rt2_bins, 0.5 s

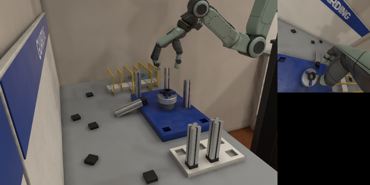R 569 -2 247, -4 -3 -100, 95 -30 -3, 55, tips 19 19 149, 27 93 150, 5 93 150, -16 94 146. Base. Camera 900 873 532, -20 -89 -41, -97 23 -4

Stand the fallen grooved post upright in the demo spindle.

0 171 116 136 122 131 62 132 128 128 128 128 128 128 128 128 128 128 128 128 128 128 128
